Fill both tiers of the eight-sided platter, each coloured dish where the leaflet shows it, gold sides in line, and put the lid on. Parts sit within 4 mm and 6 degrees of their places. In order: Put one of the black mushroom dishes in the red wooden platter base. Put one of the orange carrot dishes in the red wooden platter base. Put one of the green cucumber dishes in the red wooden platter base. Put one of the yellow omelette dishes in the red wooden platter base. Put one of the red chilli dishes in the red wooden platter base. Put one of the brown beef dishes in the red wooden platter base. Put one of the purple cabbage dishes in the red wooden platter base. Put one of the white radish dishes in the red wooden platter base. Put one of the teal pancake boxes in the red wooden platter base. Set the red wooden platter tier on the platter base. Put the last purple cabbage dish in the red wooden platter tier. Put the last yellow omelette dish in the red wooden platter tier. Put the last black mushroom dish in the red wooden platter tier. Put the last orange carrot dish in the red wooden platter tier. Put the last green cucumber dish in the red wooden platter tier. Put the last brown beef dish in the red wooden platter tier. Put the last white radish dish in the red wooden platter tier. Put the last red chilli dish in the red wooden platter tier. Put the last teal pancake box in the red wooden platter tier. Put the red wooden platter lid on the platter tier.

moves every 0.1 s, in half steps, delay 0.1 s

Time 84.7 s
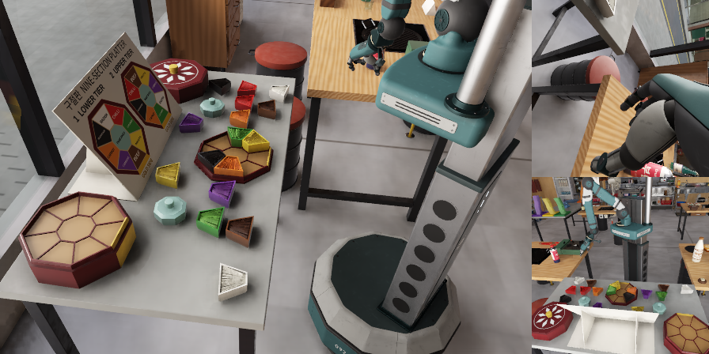C542 R592672585539587531421514560052t515501624i515593625m506544574e594532551

R669502535501548498500
R675500524500548497500
R680500515500548497500
R681498507500546497500
R680498495500546497500
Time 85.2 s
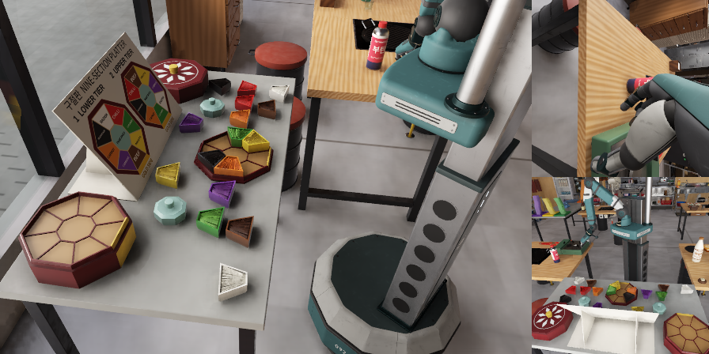C542 R634672592549587511454515587052t515501624i515593625m506543574e621533554

R676498484500544497500
R666500474500540497500
R653500466500536497500
R632502459500532497500
R604502463500526497500
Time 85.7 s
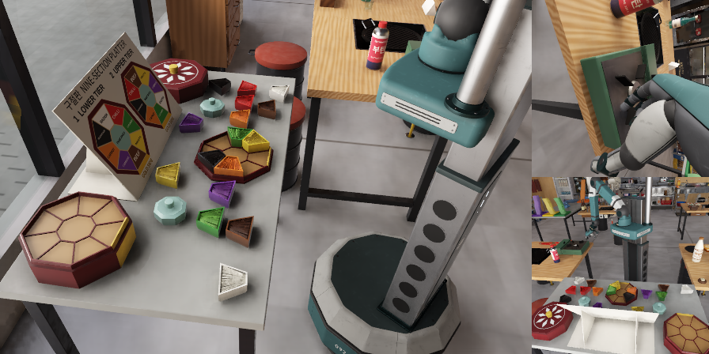C542 R675672586550586493488516598052t515501624i515593625m506544574e644534547

R579500468500518497500
R553500478500512497500
R531500487500508500500
R515500491
hold
